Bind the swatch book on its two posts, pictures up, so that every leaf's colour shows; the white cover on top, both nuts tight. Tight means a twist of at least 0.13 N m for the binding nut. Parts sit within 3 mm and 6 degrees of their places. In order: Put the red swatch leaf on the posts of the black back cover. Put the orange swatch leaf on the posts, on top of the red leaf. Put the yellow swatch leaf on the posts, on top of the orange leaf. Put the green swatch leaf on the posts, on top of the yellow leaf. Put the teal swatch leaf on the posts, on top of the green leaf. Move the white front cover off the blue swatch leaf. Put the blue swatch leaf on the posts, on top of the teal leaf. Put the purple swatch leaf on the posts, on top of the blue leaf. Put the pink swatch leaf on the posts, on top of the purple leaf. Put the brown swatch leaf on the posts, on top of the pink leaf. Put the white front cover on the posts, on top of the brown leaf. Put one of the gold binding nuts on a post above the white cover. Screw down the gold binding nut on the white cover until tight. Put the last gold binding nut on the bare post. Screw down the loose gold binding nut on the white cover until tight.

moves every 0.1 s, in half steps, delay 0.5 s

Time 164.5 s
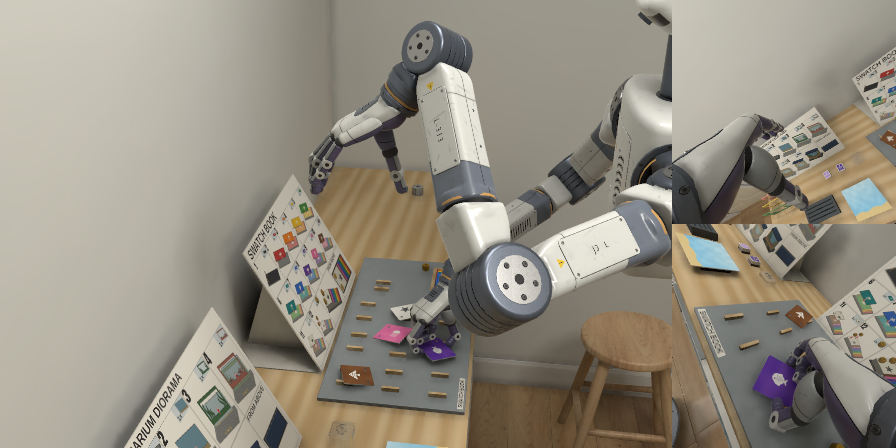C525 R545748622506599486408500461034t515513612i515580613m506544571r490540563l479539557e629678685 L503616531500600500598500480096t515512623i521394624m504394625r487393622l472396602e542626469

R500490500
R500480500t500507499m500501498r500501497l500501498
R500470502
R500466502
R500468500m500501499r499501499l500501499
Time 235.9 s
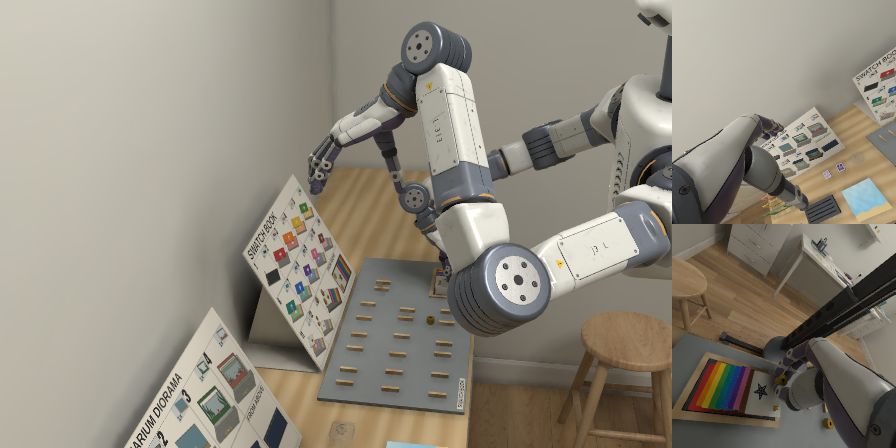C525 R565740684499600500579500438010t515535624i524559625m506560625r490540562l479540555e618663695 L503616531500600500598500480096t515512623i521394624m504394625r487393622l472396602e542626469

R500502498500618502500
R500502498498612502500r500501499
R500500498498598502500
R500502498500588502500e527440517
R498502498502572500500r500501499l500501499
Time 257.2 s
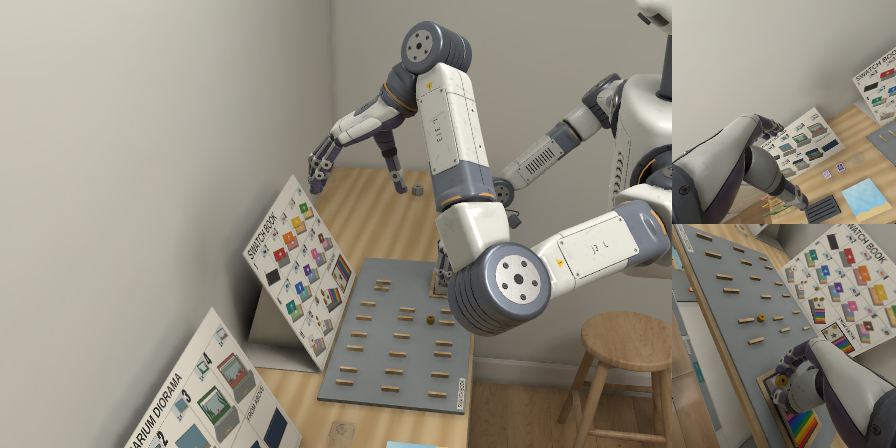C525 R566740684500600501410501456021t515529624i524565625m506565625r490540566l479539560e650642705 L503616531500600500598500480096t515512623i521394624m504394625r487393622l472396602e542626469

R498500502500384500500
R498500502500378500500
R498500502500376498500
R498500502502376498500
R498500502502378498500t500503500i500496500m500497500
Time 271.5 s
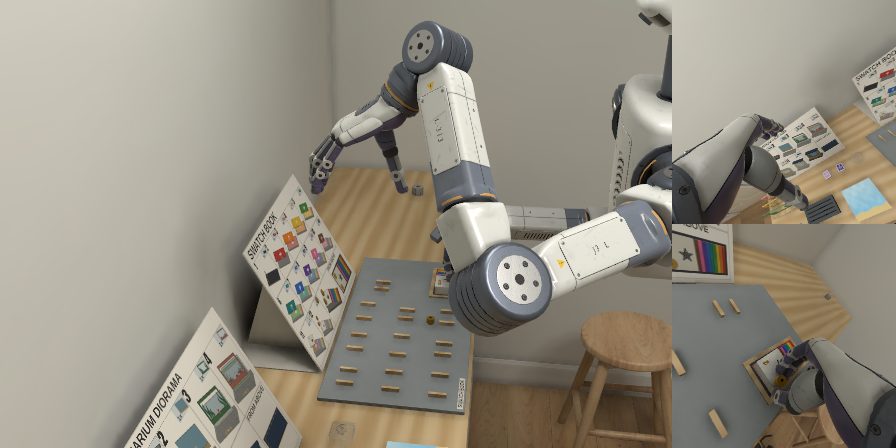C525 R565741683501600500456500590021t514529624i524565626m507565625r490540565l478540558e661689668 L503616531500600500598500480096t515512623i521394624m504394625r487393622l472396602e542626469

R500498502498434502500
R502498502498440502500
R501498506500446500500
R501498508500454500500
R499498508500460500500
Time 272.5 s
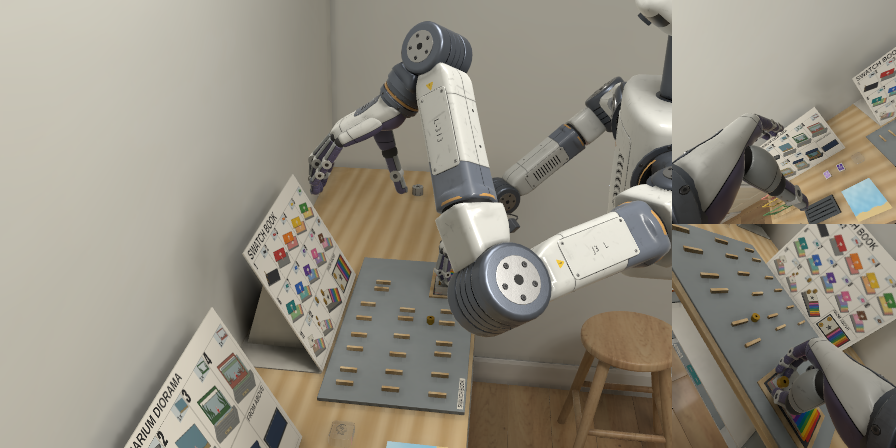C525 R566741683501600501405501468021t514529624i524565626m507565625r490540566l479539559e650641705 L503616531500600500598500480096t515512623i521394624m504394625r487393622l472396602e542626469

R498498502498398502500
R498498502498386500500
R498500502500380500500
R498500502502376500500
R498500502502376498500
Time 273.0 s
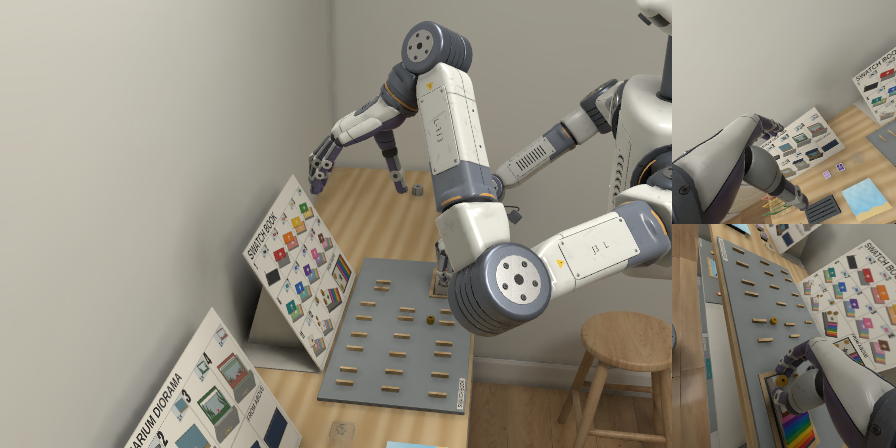C525 R566741683501600501425501434021t514529624i524565626m507565625r490540566l479539559e648648704 L503616531500600500598500480096t515512623i521394624m504394625r487393622l472396602e542626469

R498498504502376498500e404520477
R498498504502394498500t501504500i500494500m500495500
R498498504502436498500
Ri500494499m500495500
R500502502502496498500t500503500i500496499m500495500
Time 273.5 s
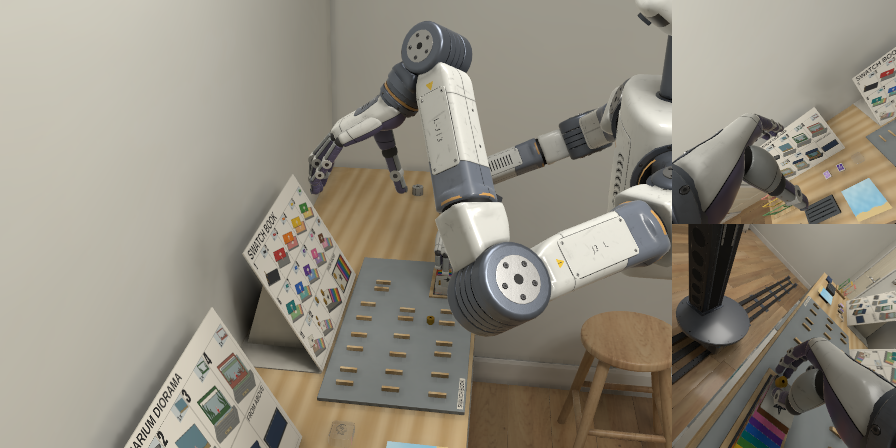C525 R566741684498600499514500401021t514529624i524565626m507565625r490540566l479539559e629661698 L503616531500600500598500480096t515512623i521394624m504394625r487393622l472396602e542626469

Rt500501500i499498500m500499500
Rt501506498i499497499m500498498r500500498l500500499
Rt501510496i499495498m499496497r500500497l500500497
Rt501510497l501500497
R502500500500516500500m500495498r500500497
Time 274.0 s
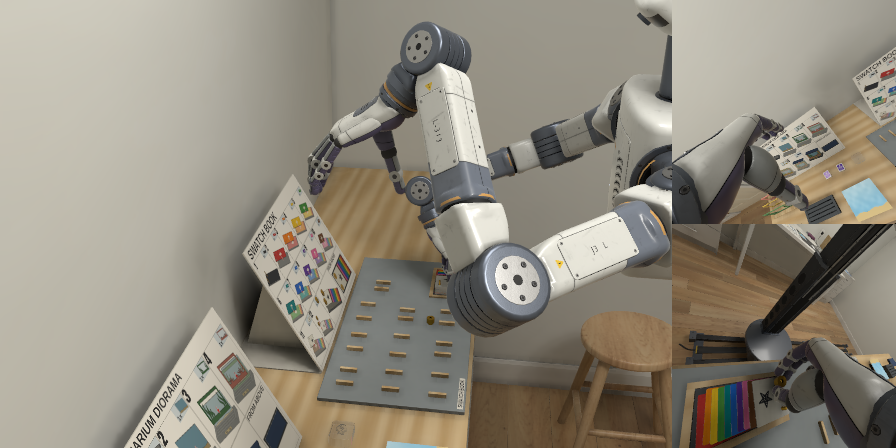C525 R565740684499600499567500425013t515532624i524559625m507560625r490540566l479539559e619663695 L503616531500600500598500480096t515512623i521394624m504394625r487393622l472396602e542626469

R502502500500558500500r500500497l501501498
R502502498500600500500t501507498i499497499l500500498
R502502498500620500500t501508498i499496499r500500497l500500498
R502500500500622502500t501509497m499495498l500500498e596464527
R502500500500624502500r500501497l500501498
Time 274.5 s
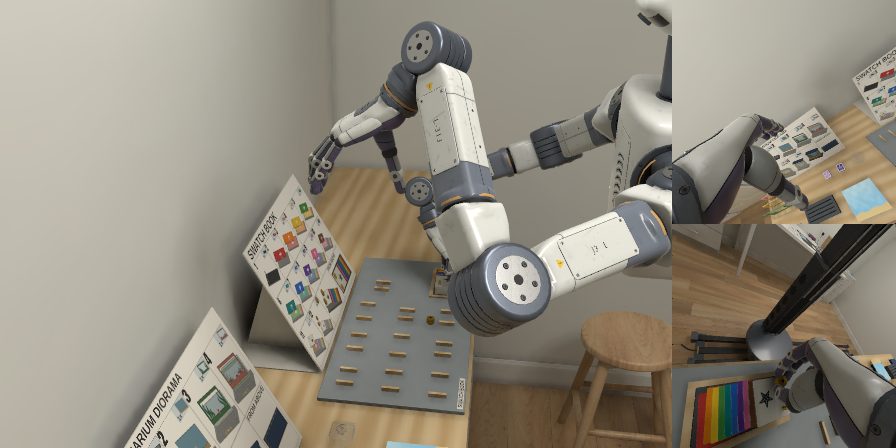C525 R565741684500600500566500425010t515534623i524558625m506560625r490540564l479539557e620663695 L503616531500600500598500480096t515512623i521394624m504394625r487393622l472396602e542626469

R500502500500622500500r500501497l500501498
R500502500500620500500
R500502500500608502500e546430520
R500502500500584502500r500501499l500501499
R500502500500558502500
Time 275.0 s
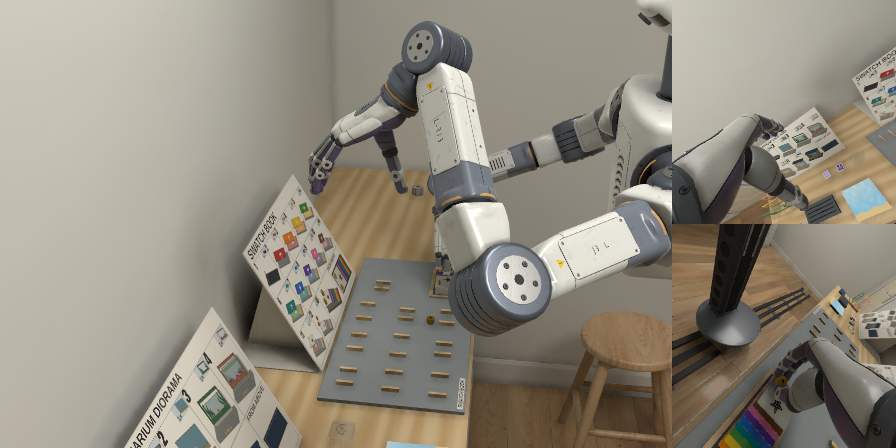C525 R566741684500600501487500401010t515534623i524557625m506560625r490540560l479540554e639657701 L503616531500600500598500480096t515512623i521394624m504394625r487393622l472396602e542626469

R500502500500544502500
R500502500500540502500t501507498i499497499r500501499
R500502500500538500500t501509498i499496499m500494498e510494501
R500502498500538500500r499501499
R500502496500544500500t501507498i499497499m500495498r499501499e536534483
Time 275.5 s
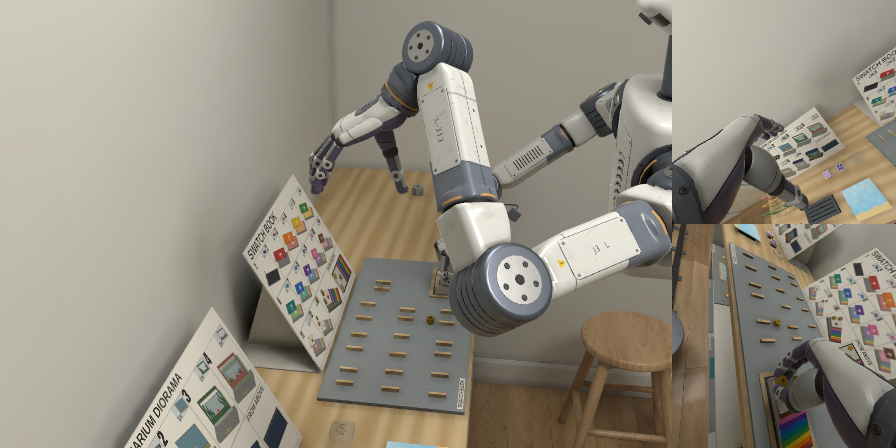C525 R566741683501600500416501445009t515534623i524557625m506560625r490541557l478541552e649644705 L503616531500600500598500480096t515512623i521394624m504394625r487393622l472396602e542626469

R500502498500552500500t502508498
R500502502500560500500t502509497m500494498
R500502502500562500500m500493498
R500502502500576500500
R498502502502598498500
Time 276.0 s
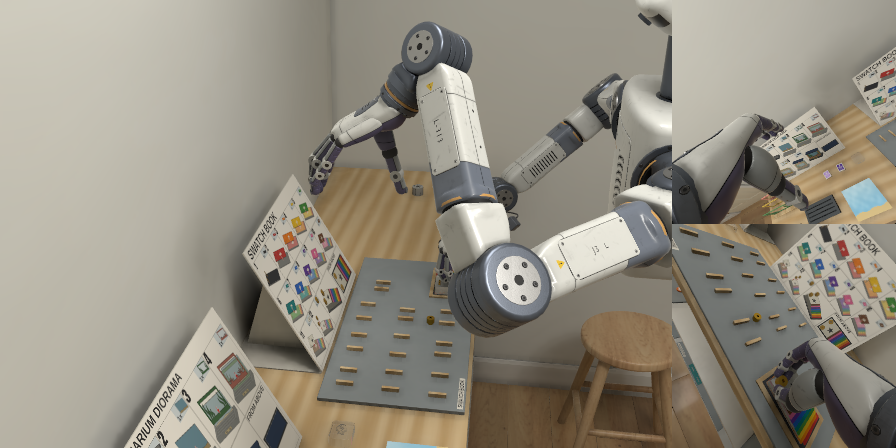C525 R565741683500600500403500476009t514534624i524557625m506560625r490542556l478541551e652643704 L503616531500600500598500480096t515512623i521394624m504394625r487393622l472396602e542626469

R500502504502616498500
R500502502502626498500e479652361
R500502500500626500500
R498504500500624498500
R498504502500624498500e392588387
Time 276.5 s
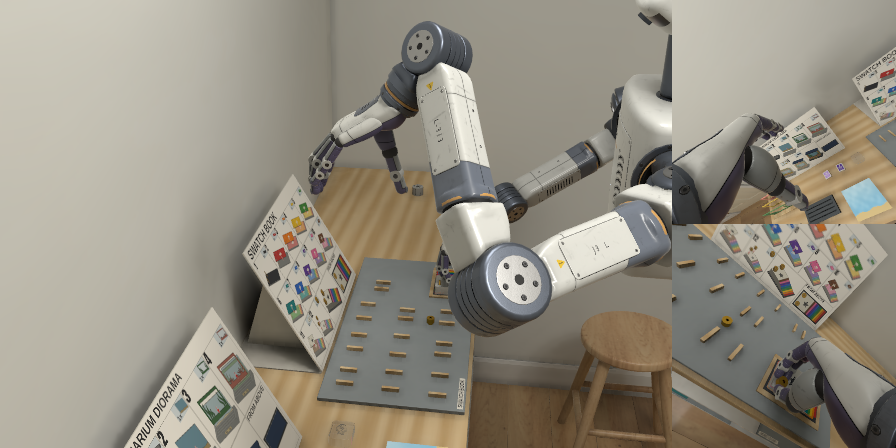C525 R565741683500600500405500530009t514534623i523556625m506560625r490543556l478541551e665666690 L503616531500600500598500480096t515512623i521394624m504394625r487393622l472396602e542626469

R498502500500624498500t505510498i499497499
R498502500500626498500
R498502500498624498500
R494502497500596498500t508511497m500496498
R496502498500548496500
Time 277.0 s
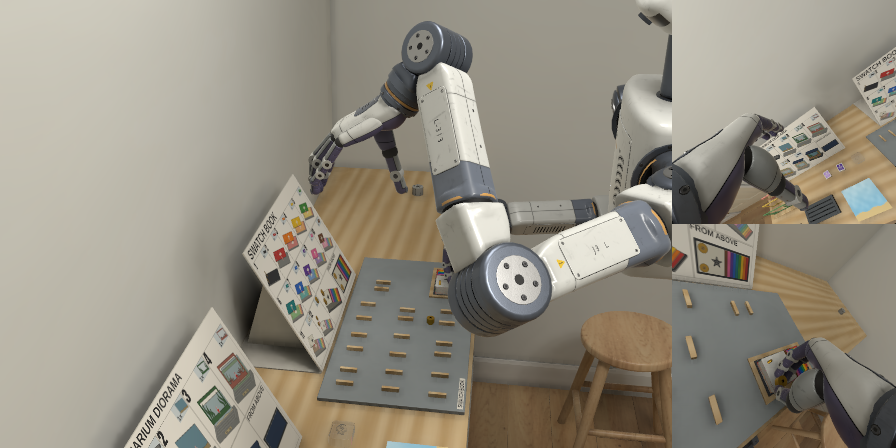C525 R564741683499600500477500597009t512534623i524557625m506559625r490543556l478541551e652696658 L503616531500600500598500480096t515512623i521394624m504394625r487393622l472396602e542626469

hold
R500502498498502500500
hold
hold
R498500500
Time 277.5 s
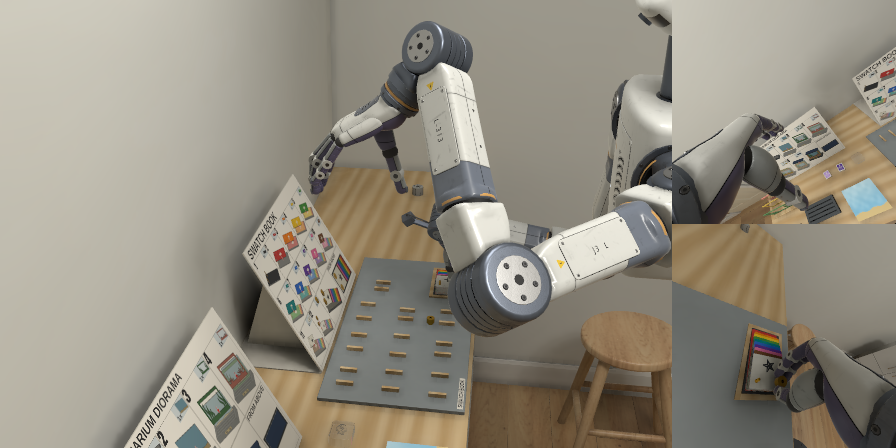C525 R564741684500600500564500576009t513534624i524557625m507559625r490543556l478541551e628703642 L503616531500600500598500480096t515512623i521394624m504394625r487393622l472396602e542626469

Rt500506498i499496499
Rt498501500i500500499m500500499r500500501l500500501
Rt498498500i500503500m500502500
Rt498497500i500505500m500504500
Rt499496500i500506501m500505501
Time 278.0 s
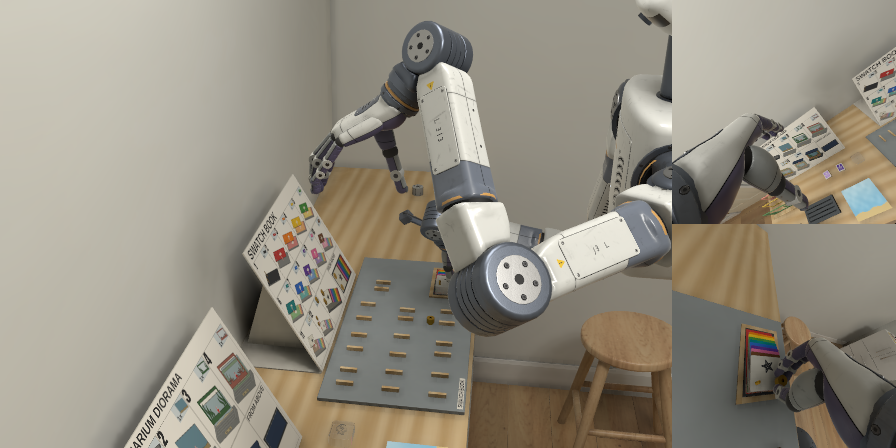C525 R564741684500600500566500575005t517537623i524557625m506557624r490543556l478541551e627703641 L503616531500600500598500480096t515512623i521394624m504394625r487393622l472396602e542626469

Rm500504500
Ri500502500m500502500
Ri500501500m500501500r500499501l501499501
R500500500500498500500t500499501i500501500r500499503l501499503
R500500500500468500500t499498501i500502500m500501501l501498503e534498521
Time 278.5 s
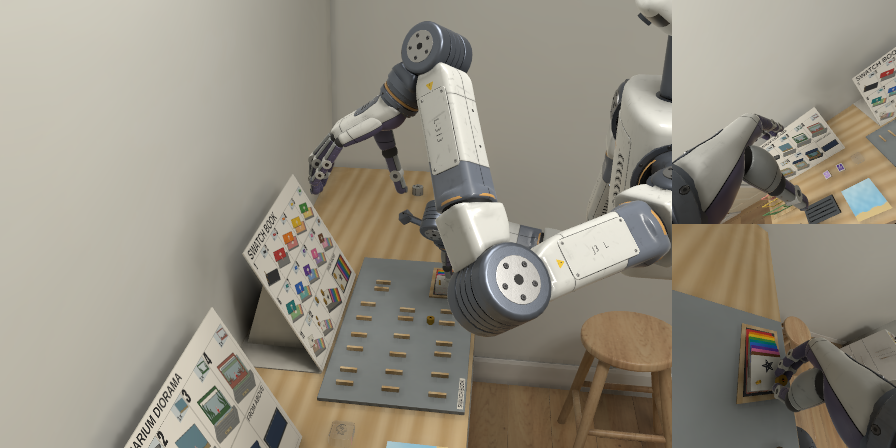C525 R564741684500600499566500575011t516534623i523560625m506560624r490543556l478541552e627703642 L503616531500600500598500480096t515512623i521394624m504394625r487393622l472396602e542626469

R500498500500424500500t499498501m500501501r500499506l501499505
R502498498500394500500t499498500r500499503l500500502
R502498498500382500500m500501500r500499505l501500503e620470575
R502500498500382500500t500499500r500499503
R500500498500380500500r500500502e611432603
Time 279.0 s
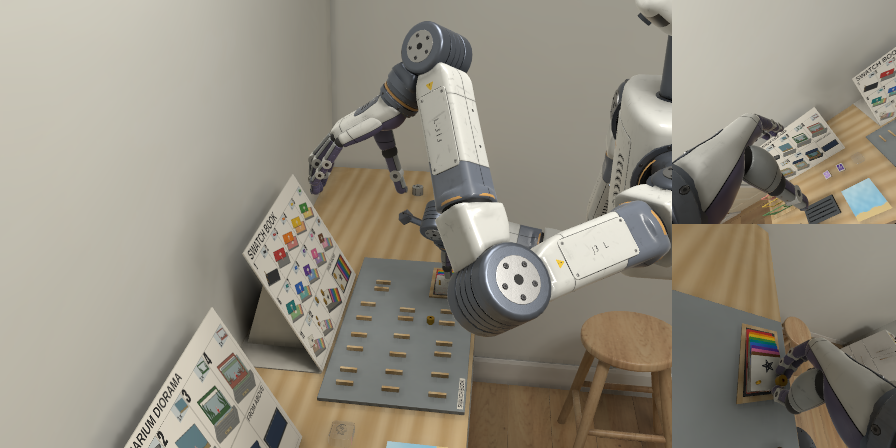C525 R564741684500600500561500579018t516531624i523564625m506564625r490542559l478540555e629703643 L503616531500600500598500480096t515512623i521394624m504394625r487393622l472396602e542626469

R500500496498380502500r500500502l500500501
R500500498498380502500r500500501e579392622
R502498498498382502500
R502498500498382502500
R500498500498392502500
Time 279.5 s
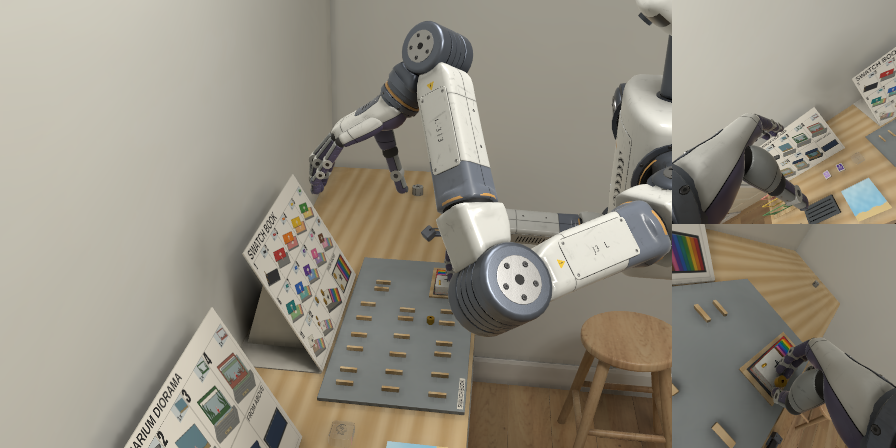C525 R565741684501600501472500596021t515529624i523565625m506565625r490540565l479539559e655694661 L503616531500600500598500480096t515512623i521394624m504394625r487393622l472396602e542626469

R500498500498406502500
R498498500498414502500
R500498504498430502500
R501498508498448502500
R501498506498458500500
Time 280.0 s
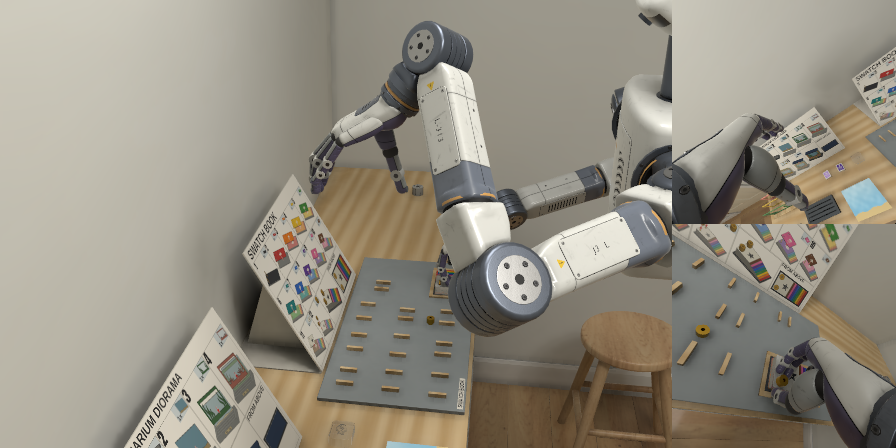C525 R565741683501600501404501529021t515529624i523565625m506565625r490540566l478539559e665664691 L503616531500600500598500480096t515512623i521394624m504394625r487393622l472396602e542626469

R501498506500460500500
R500498504500460500500
R500500500500458500500
R498500498500446500500e501538488
R498500498500430502500
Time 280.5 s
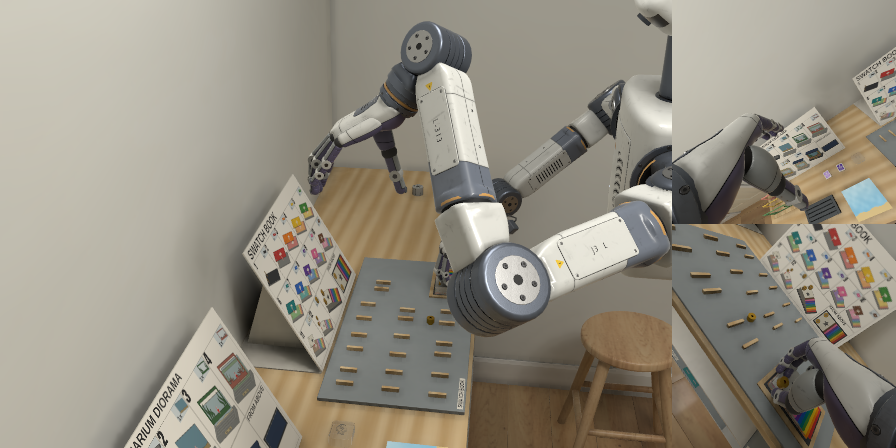C525 R566741683501600500403501474021t515529624i523565625m506565625r490540566l478539559e651643705 L503616531500600500598500480096t515512623i521394624m504394625r487393622l472396602e542626469

R502500500498418502500
R500498502498404500500
R498498502500392500500
R498498502500384500500
R498500502500388500500
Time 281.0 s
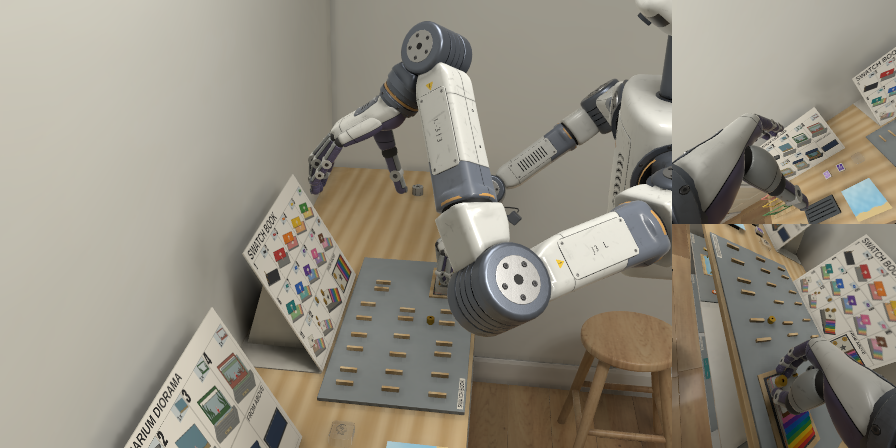C525 R566741683500600501423501436021t515529624i523565625m506565625r490540566l479539559e649647703 L503616531500600500598500480096t515512623i521394624m504394625r487393622l472396602e542626469

R498500502502426498500
R500500502502468498500
hold
hold
hold
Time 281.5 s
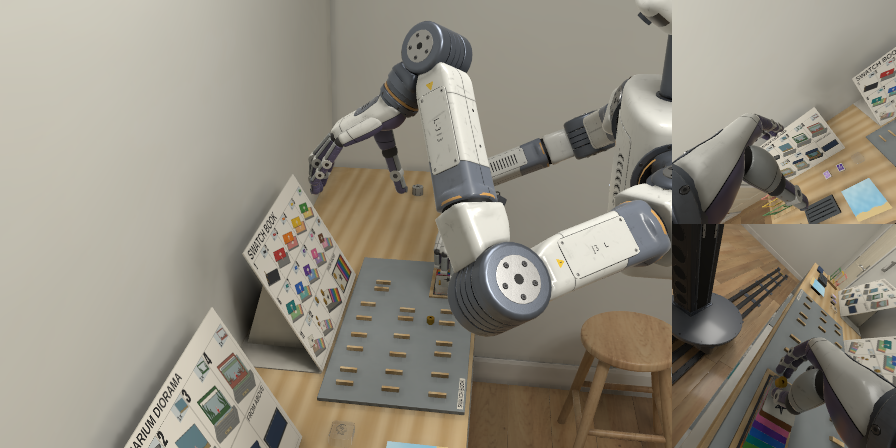C525 R566741684499600499501499400021t515529624i523565625m506565625r490540566l479539559e635661698 L503616531500600500598500480096t515512623i521394624m504394625r487393622l472396602e542626469

hold
hold
hold
Rt500505500i500497500m500495500
R500500502
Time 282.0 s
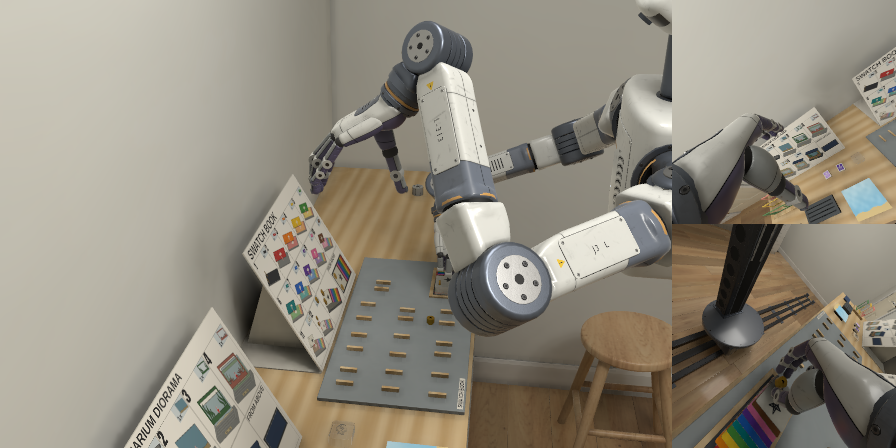C525 R566741684499600500515500401021t515529624i523565625m506565625r490540566l479539559e631662698 L503616531500600500598500480096t515512623i521394624m504394625r487393622l472396602e542626469

Ri500497500m500495500
Rt500504500i500496500m499500500
Rt500499500
Ri500496501
R500500500500502500500t500501500m501500500
R500502500500514500500t500509498i500498499m501496499r500500499
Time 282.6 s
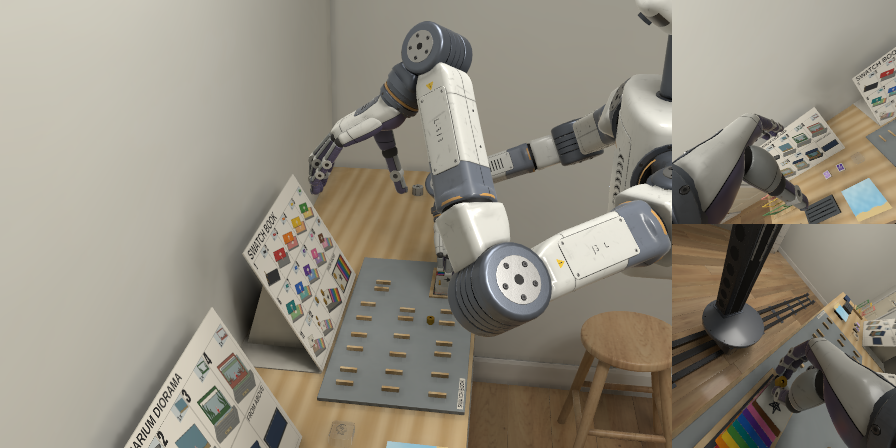C525 R566741684499600500514500401014t515532624i523562625m506562625r490540566l479539559e631662698 L503616531500600500598500480096t515512623i521394624m504394625r487393622l472396602e542626469

R500502500500528500500t501514496i499496498m500494498r500500497l501500497
R500502500500538500500t501512497
R500500498500540500500t502512496i499496498m499494497r500500497
R500500498500542500500m500494497r500500497l501500498
R500500498500542500500l500500498
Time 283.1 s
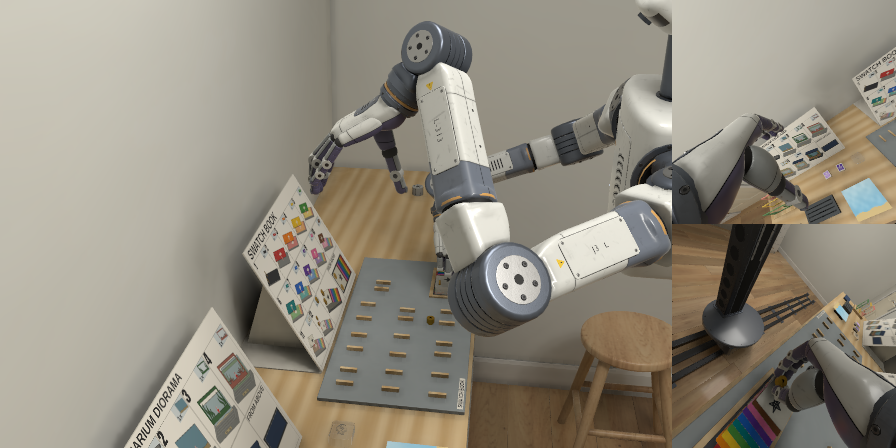C525 R566741684500600500513500401012t515533625i524558626m506562625r490540566l479539559e632662698 L503616531500600500598500480096t515512623i521394624m504394625r487393622l472396602e542626469

R500500498500542500500t503513496r500500497l500500498
R500500498500540500500t503511497r500500497l500500498
R500500498500540502500l500501498
R498500500500538502500r500501498l500501498
R498500500500526500500
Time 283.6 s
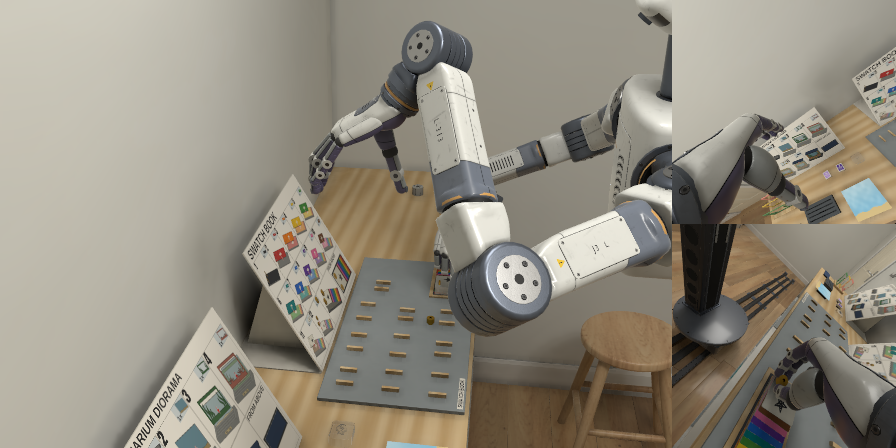C525 R566741684500600500481500402009t514535624i524558625m506561625r490540562l479539556e640659699 L503616531500600500598500480096t515512623i521394624m504394625r487393622l472396602e542626469

hold
Rt503513496m499492497r500501499l500501499
Rt502514495i499496499
Rt502516494i499495498m500491496r500501499l500501499
Rt500505498i500499500m500497499
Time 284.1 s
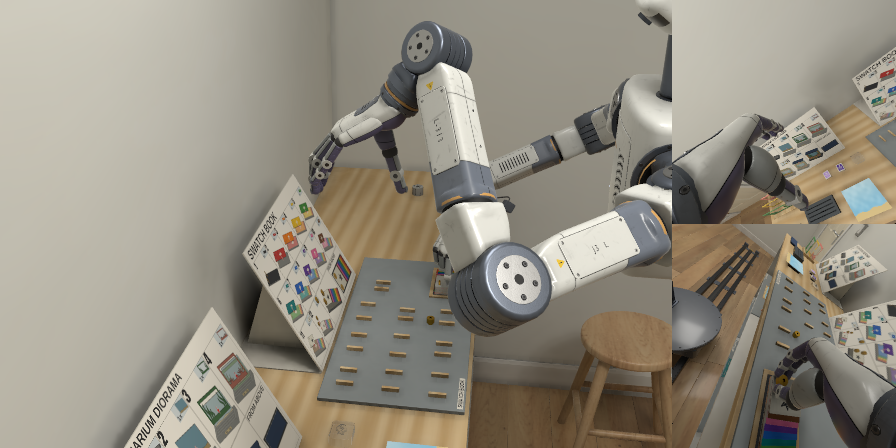C525 R566741684500600500450500413009t514535624i524558624m506561625r490540558l479540553e646655701 L503616531500600500598500480096t515512623i521394624m504394625r487393622l472396602e542626469

Rt499496501i500501501m500502501r500499501l500499501
Rt498494501i500504501m500504501r500499501l500499501
Rt499493500i500505500m500505500
Rt499495500m500504500
Rm500501500
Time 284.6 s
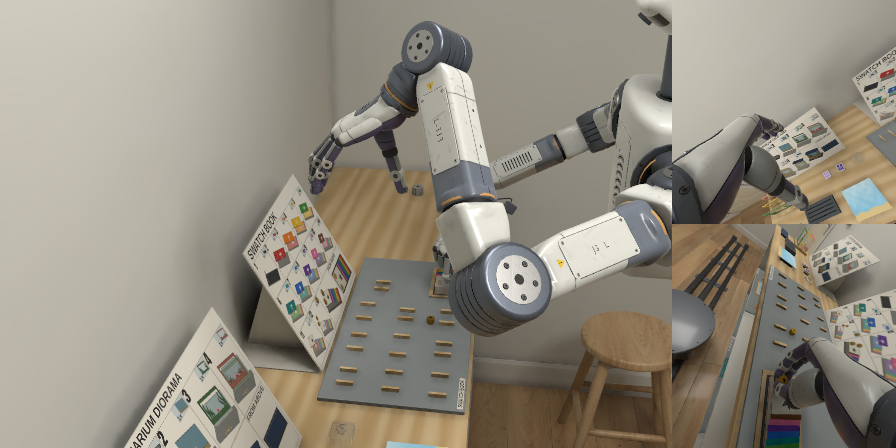C525 R566741684500600500448500415005t517538623i523556624m506560624r490542557l478542551e646655701 L503616531500600500598500480096t515512623i521394624m504394625r487393622l472396602e542626469

Ri500501500r500500502l500500502
Ri500502500r500498503l500500503
Ri500502501r500500506l500499503
Rt499499500i500502501m500501500r500500504l500500503
Rr500500503
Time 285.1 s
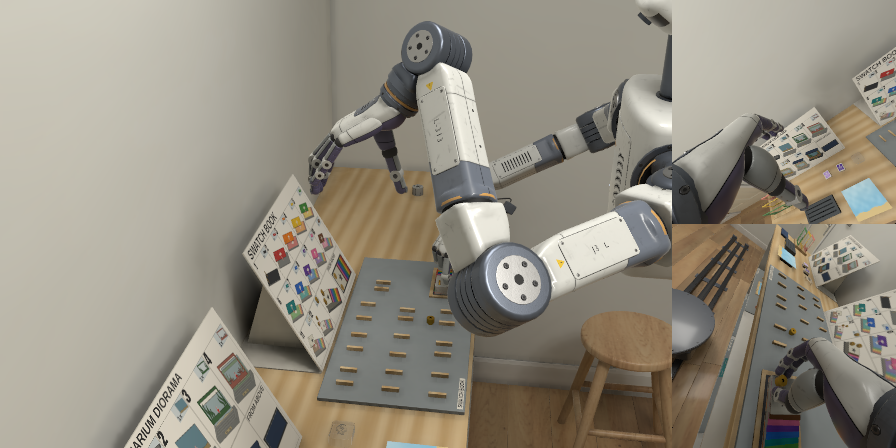C525 R565741684500600500448500415019t516530624i524562625m506565625r490541558l478541552e646655701 L503616531500600500598500480096t515512623i521394624m504394625r487393622l472396602e542626469

Ri500501500r500500502l501500502
Rr500500502l501499503
hold
hold
hold
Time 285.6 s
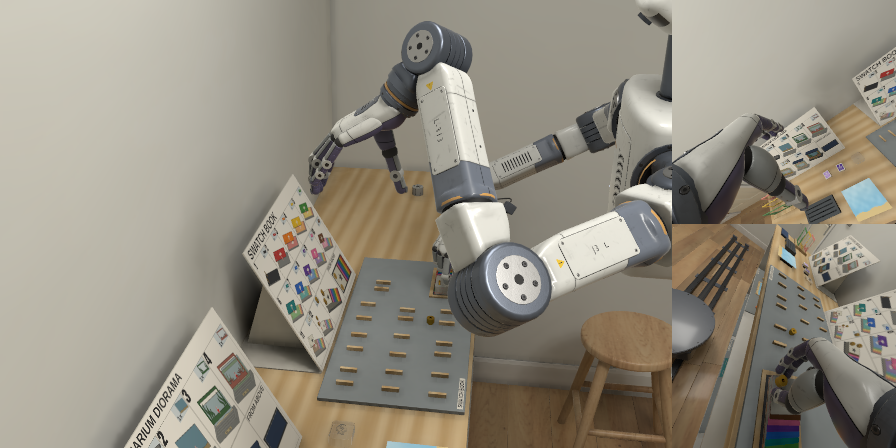C525 R565741684500600500448500415021t515529624i524564626m506565625r491540564l478540557e646655701 L503616531500600500598500480096t515512623i521394624m504394625r487393622l472396602e542626469

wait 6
R500498500500462500500e474512498
R500498502500422500500
R498498502500400500500
R498498502500404500500t500505500i500495500m500495500
R498498502500434500500
Ri500495500m500495500
R502500500t500504500i500495500
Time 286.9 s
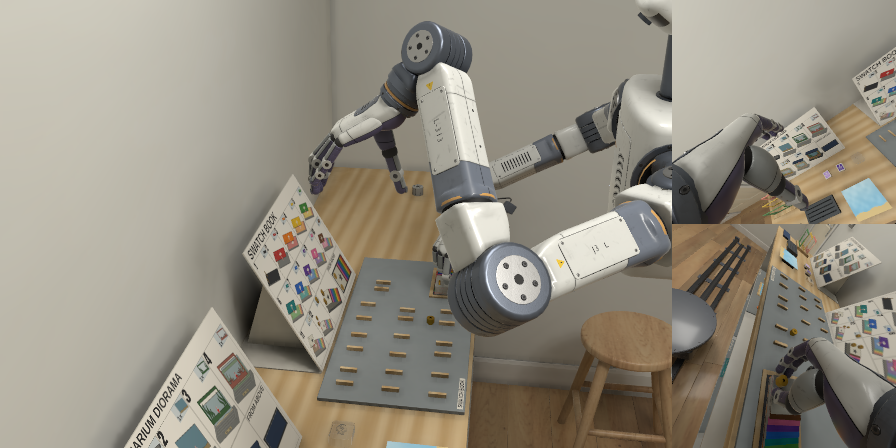C525 R566741684500600501462500408022t515529624i524565625m506565625r491540565l479539559e641658700 L504616531500600500598500480096t515512623i521394624m504394625r487393622l472396602e542626469

Rt500502500m501500500
Rt501506498i499497498m500497498
Rt502513496i499495498m500493497r500500498l500500497
Ri499495498r500500497
R500500500500502500500i499494498l501500497
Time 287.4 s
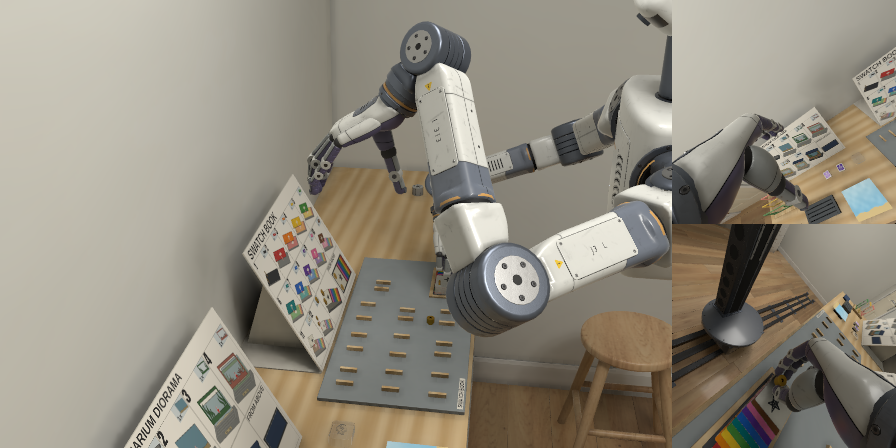C525 R565741684499600500515500401013t515533624i524560626m506561626r491540565l479539559e631662697 L503616531500600500598500480096t515512623i521394624m504394625r487393622l472396602e542626469

R500500500500520500500m500493497r500500497l501501498
R500502498500538500500t501511496r500500497l501501498
R500502498500548500500l500500498
R500502498500550500500r499500497l500500498
R500502500500552500500
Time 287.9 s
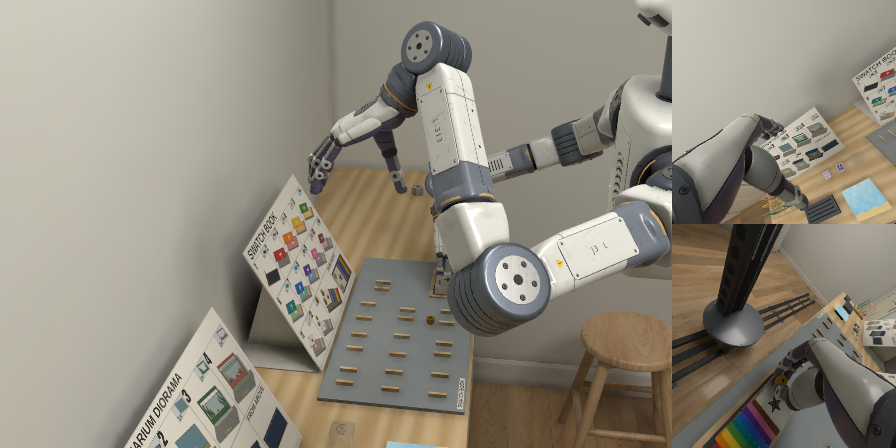C525 R565741684499600500515500401009t515535624i524558625m506561625r491540563l479539557e631662697 L503616531500600500598500480096t515512623i521394624m504394625r487393622l472396602e542626469

R500502500498550500500t504513496m499492497r500501497l500501498e537472511
R500500498498544500500t505515496m499491497r500501498l500501498
R500500498500534500500t506515495
R500500498500526502500t507516494i498495498m499490495r500501499l500501499
R500502500500520502500t508517494m499490495
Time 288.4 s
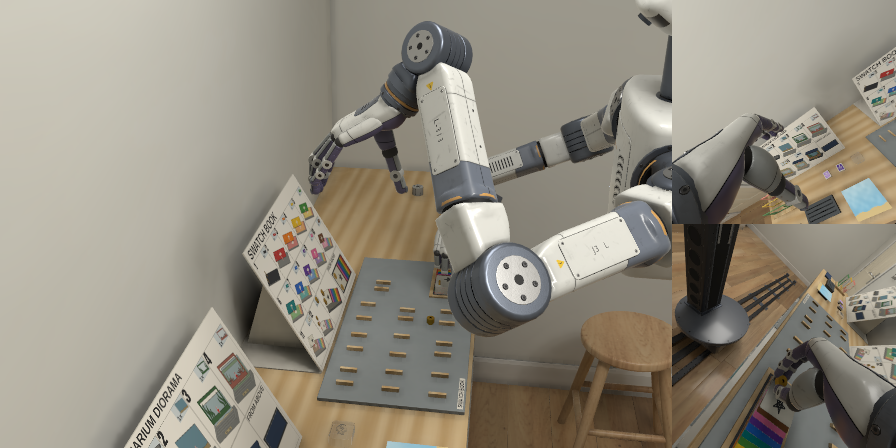C525 R566741684500600501481501402009t513535624i524557624m507561625r490540559l479540554e640659699 L503616531500600500598500480096t515512623i521394624m504394625r487393622l472396602e542626469

R498500500500512500500t509516494r500502499
R498500500500508500500
hold
hold
R498500500500502500500t510517495
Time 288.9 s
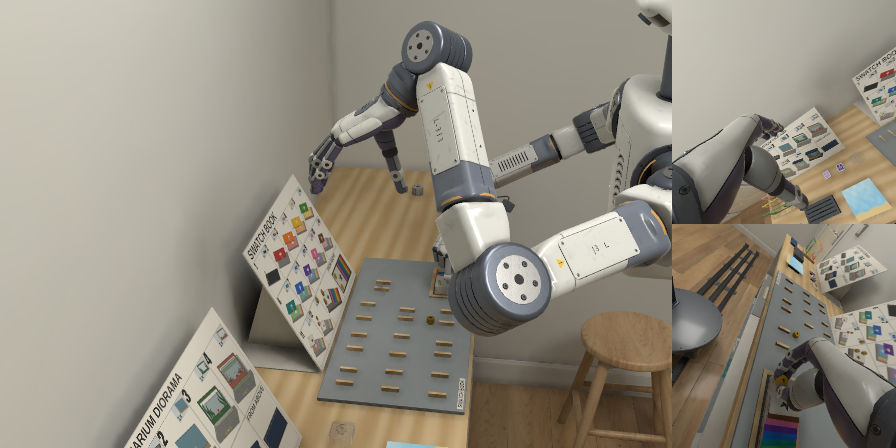C525 R566741684500600500452500412007t511536623i524556624m506560625r490541557l478542551e645655701 L503616531500600500598500480096t515512623i521394624m504394625r487393622l472396602e542626469

hold
hold
hold
Rt508513496i499496499m500492497
Rt503504499i500499500m500497499
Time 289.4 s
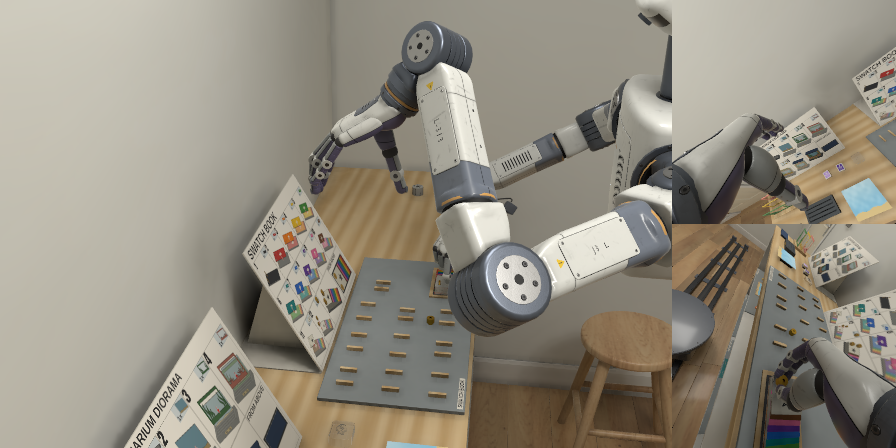C525 R566741684500600500448500415007t511536623i523556624m506560625r490542556l478542551e646654701 L503616531500600500598500480096t515512623i521394624m504394625r487393622l472396602e542626469

Rt500499500i500501500m500501500
Rt500497500i500503500m500503500
Rt500496500i500505500m500505500
Rm500504500
Rm500501500
Rt501498500i500502500r500498502l500499501
Rt502498500i500502500r500498506l501498505
